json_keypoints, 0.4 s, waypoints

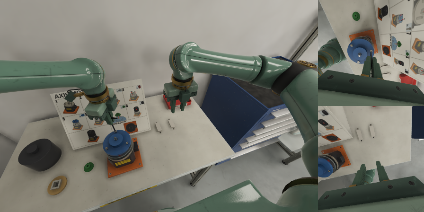R 422 -202 261, 0 0 -100, -2 -100 0, 30. L 460 65 242, 0 -1 -100, 90 -45 1, 4. Base. Camera 119 -25 629, 66 -21 -72, -31 -95 0
{"right": {"points": [421.9, -201.8, 380.5, 422.5, -176.8, 260.5, 421.6, -227.2, 260.6]}, "left": {"points": [459.0, 65.7, 361.5, 470.5, 59.5, 241.6, 448.7, 70.3, 241.4]}, "base": [0.0, 0.0, 0.000]}

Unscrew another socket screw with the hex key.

{"right": {"points": [422.0, -201.6, 380.4, 422.6, -176.7, 260.3, 421.7, -227.1, 260.4]}, "left": {"points": [458.0, 65.5, 372.9, 460.3, 54.9, 253.0, 456.0, 74.4, 252.9]}, "base": [0.1, -0.2, 0.000]}
